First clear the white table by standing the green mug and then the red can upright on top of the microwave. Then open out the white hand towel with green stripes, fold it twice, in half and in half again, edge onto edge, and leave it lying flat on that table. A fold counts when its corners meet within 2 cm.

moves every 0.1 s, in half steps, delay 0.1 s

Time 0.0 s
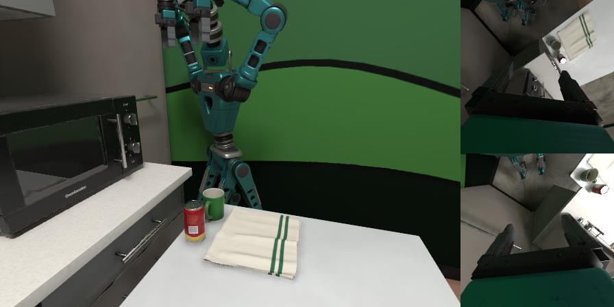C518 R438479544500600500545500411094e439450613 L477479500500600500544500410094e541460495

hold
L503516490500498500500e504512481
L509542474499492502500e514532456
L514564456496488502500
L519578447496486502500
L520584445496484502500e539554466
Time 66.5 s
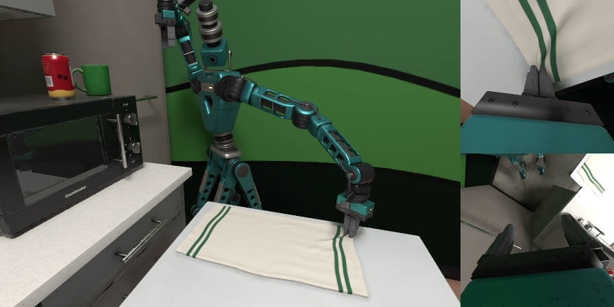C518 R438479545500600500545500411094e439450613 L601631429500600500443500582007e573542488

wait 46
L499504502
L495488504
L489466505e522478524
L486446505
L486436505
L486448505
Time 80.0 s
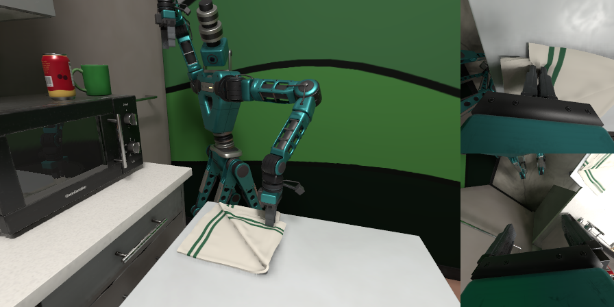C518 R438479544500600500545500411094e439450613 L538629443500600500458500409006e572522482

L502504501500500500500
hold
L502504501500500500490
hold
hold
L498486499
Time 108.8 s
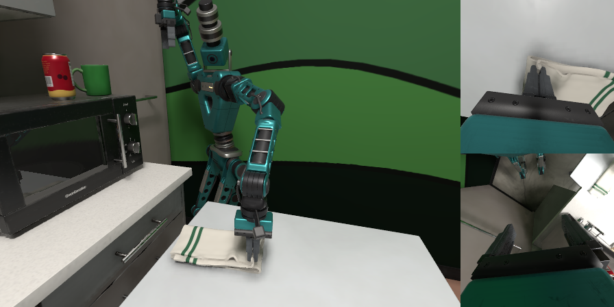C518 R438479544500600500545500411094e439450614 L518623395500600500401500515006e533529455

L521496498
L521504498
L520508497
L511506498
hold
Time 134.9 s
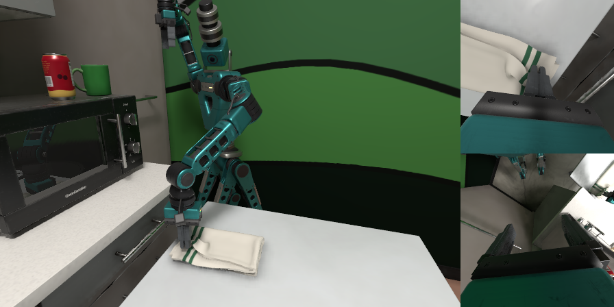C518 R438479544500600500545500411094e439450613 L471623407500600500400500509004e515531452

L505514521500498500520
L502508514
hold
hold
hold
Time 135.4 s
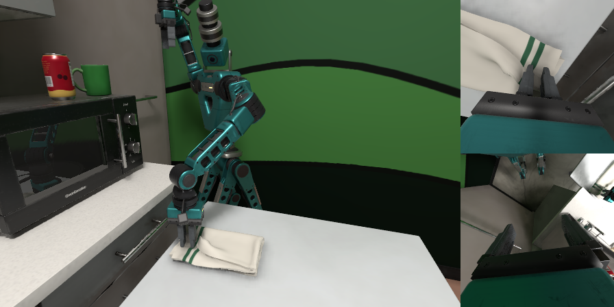C518 R438479544500600500545500411094e439450613 L471626411500600500400500509024e518531452

hold
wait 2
L498478496
L497460490
L491468479
L487490471
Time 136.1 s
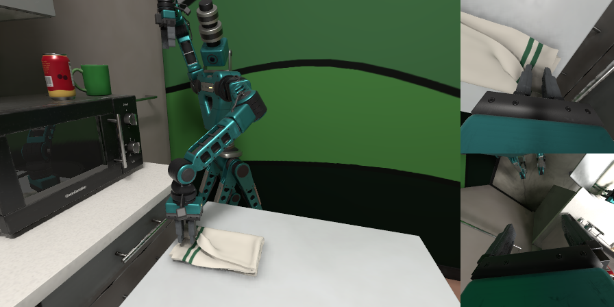C518 R438479544500600500545500411094e439450613 L471620410500600500400500509024e519529452

L490502480
hold
hold
hold
L496506492500514500500e484502498
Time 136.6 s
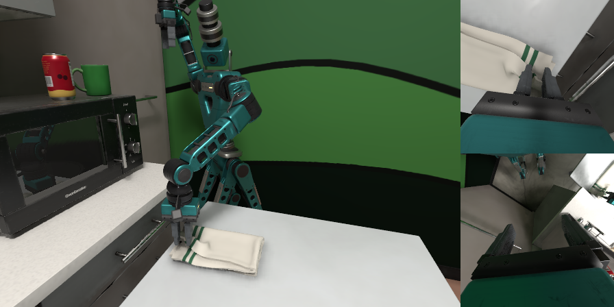C518 R438479544500600500545500411094e439450613 L469620406500600500400500509024e515530452

L492510484500528500500e473506500
L490514483500532500500
L495520489500526500500
L498524499500516500500
L501528506
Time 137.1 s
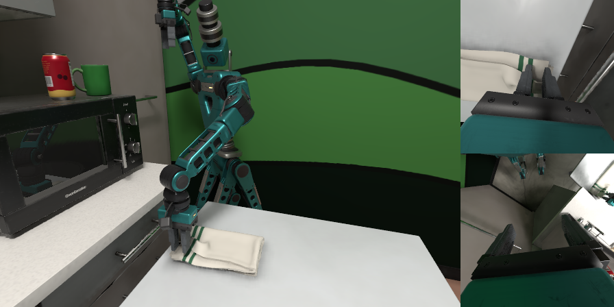C518 R438479544500600500545500411094e439450613 L467625403500600501405500531024e509534453

L501528506
L500524503
L500514500
hold
hold
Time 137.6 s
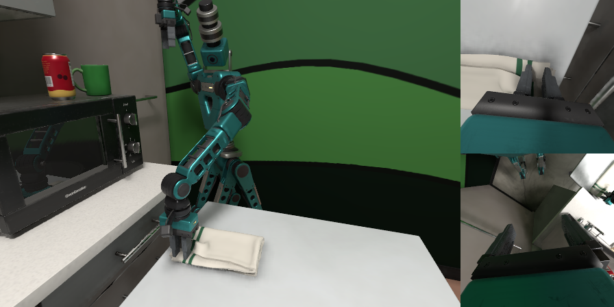C518 R438479544500600500545500411094e439450613 L468629404500600500405500532024e507536453

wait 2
L500502500500500500490
L500502500500500500490
L500504500500500500490
L502504501500500500494
L502502501
hold
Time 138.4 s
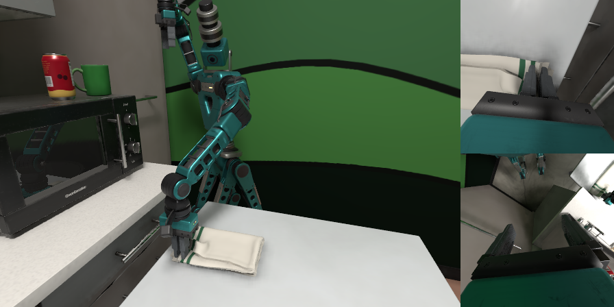C518 R438479544500600500545500411094e439450613 L468629404500600500405500532011e507536453

hold
L502504501500498500494
L502504501500498500494
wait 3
L500502500500500500490
hold
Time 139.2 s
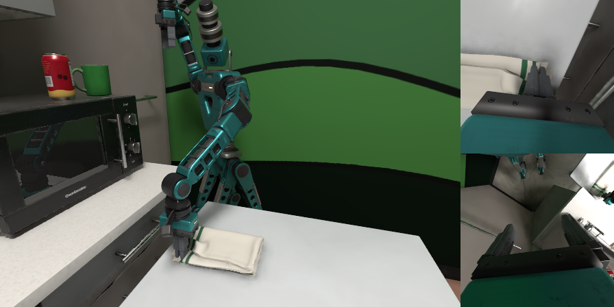C518 R438479544500600500545500411094e439450613 L468629404500600500405500531005e507536453

hold
L502502501
L502494501
L500488500
L500484500
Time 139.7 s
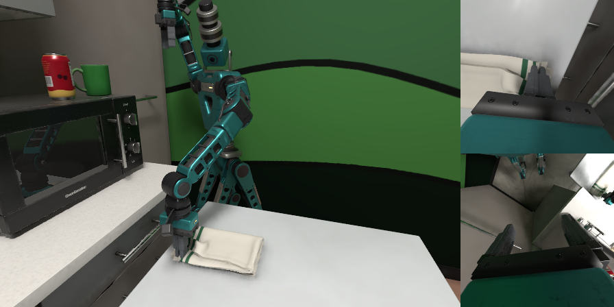C518 R438479544500600500545500411094e439450613 L468628404500600500405500531004e508536453

L500484500
L500490500
L500496500
hold
hold
L501496506
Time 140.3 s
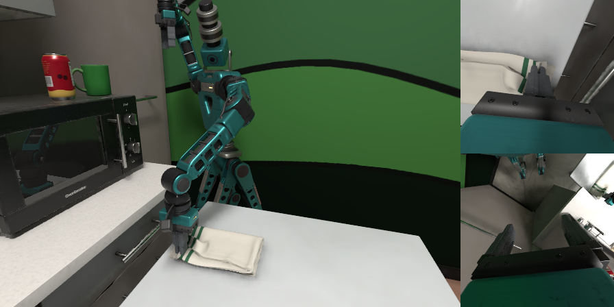C518 R438479544500600500545500411094e439450613 L468626404500600500405500531004e509534453

L502494514
L501504513
L499514509500500500522
L499514504
hold
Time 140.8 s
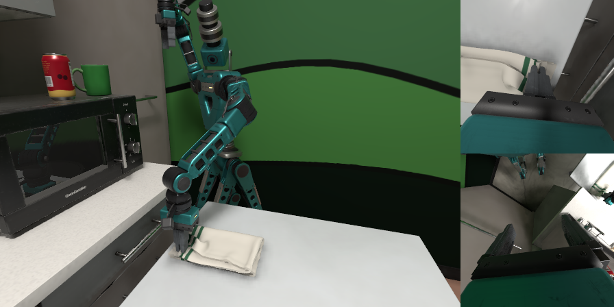C518 R438479544500600500545500411094e439450613 L468626407500600500405500531008e511533452

hold
hold
hold
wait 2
L494492501
L490482503
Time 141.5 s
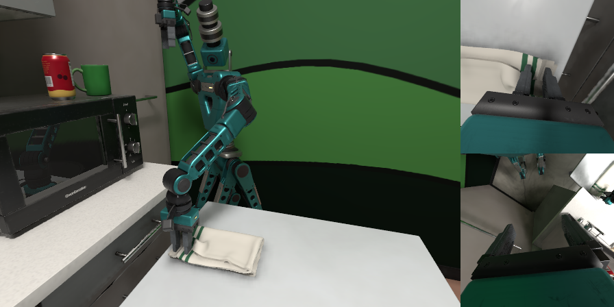C518 R438479544500600500545500411094e439450613 L468627407500600500405500531026e511534453

L495468504
L500458500
L501458498
L500468500
L502482501
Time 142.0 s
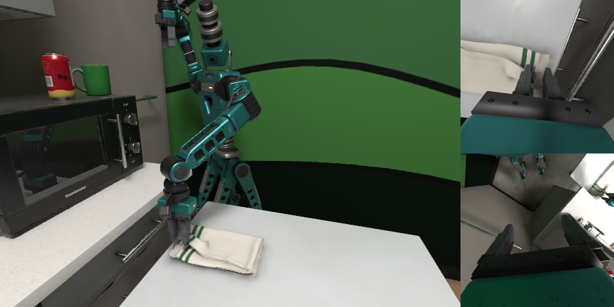C518 R438479544500600500545500411094e439450613 L467617407500600500405500531026e515529452

hold
hold
hold
hold
hold
L498482499
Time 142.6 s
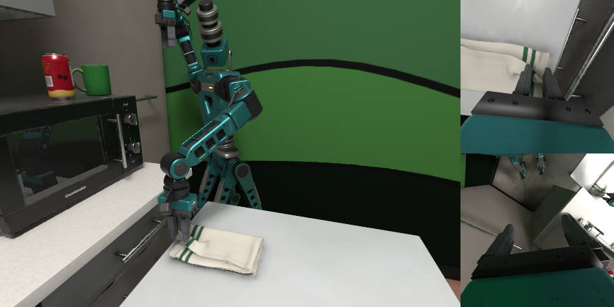C518 R438479544500600500545500411094e439450613 L467616407500600500405500531026e516528452

L499466504
L502474524
L507494545
L509504546
L506504536
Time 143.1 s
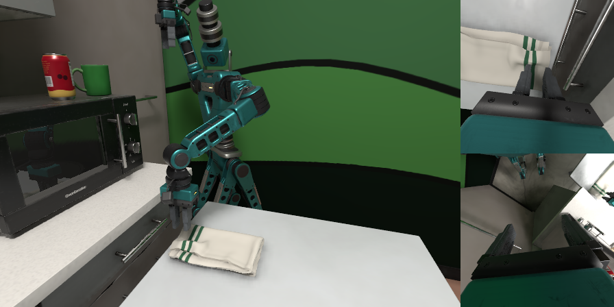C518 R438479544500600500545500411094e439450613 L468611413500600500405500531026e521526452

L503502520
hold
hold
L510526507
L517548515
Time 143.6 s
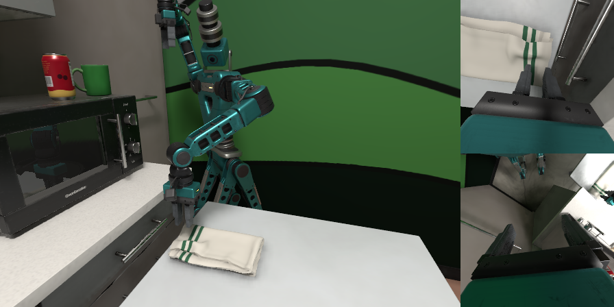C518 R438479544500600500545500411094e439450613 L468612417500600500405500531026e525526453

L515554511
L509548501e482508497
L501536488
L492520477
L489510470
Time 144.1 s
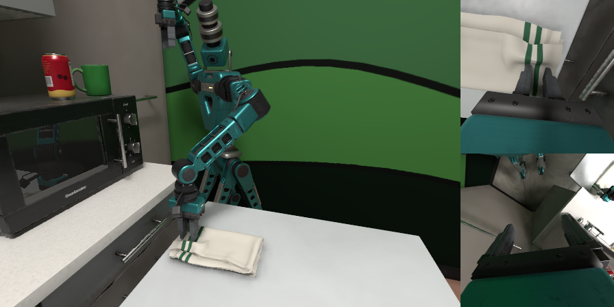C518 R438479544500600500545500411094e439450613 L470625417500600500405500531026e520529452

L489504467
L489500467
L489494470
L494472481
L497450493
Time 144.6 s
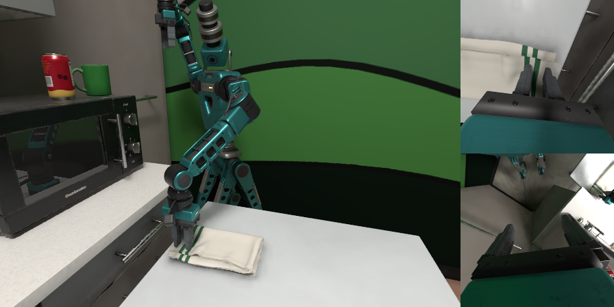C518 R438479544500600500545500411094e439450613 L468624409500600500405500531026e514531452

L502444501
L502450504
L500472503
L500492500
hold
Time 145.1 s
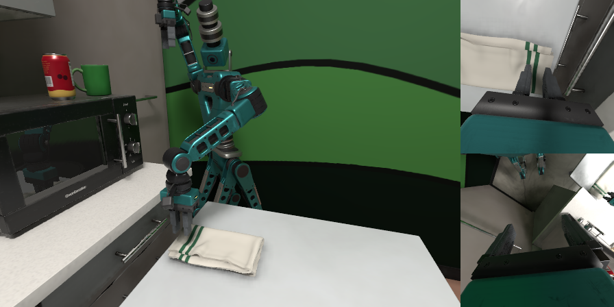C518 R438479544500600500545500411094e439450613 L468613409500600500405500531026e519526452

hold
L503524502500500500496
L508548503
L508554503
L504546501
L502540501
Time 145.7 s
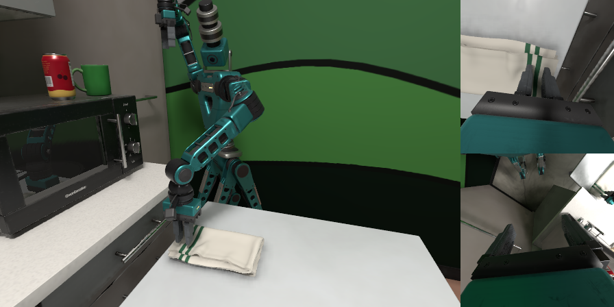C518 R438479544500600500545500411094e439450613 L469622410500600500405500531022e517529452

L500534500
L500520500
hold
hold
L500502500500502500490
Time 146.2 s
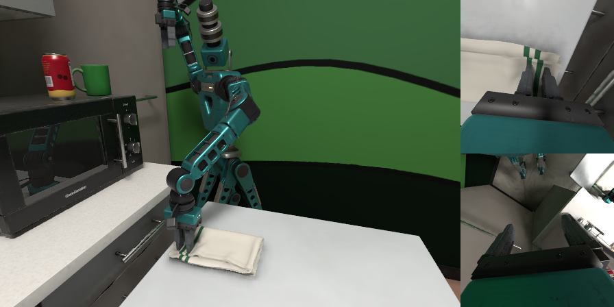C518 R438479544500600500545500411094e439450613 L469628410500600500405500531022e514533452

hold
hold
hold
L500502500501500498497
hold
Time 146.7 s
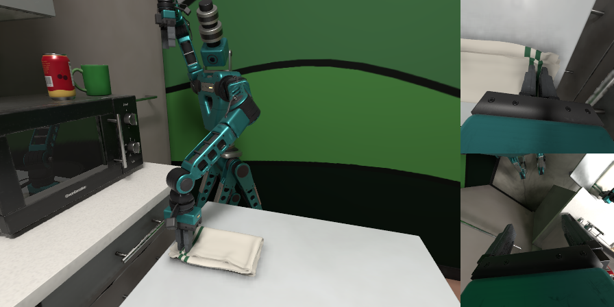C518 R438479544500600500545500411094e439450613 L469628410500600500405500532011e514533452

L500502500500500500495
L500502500500500500495
hold
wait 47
L503496500
L504484498
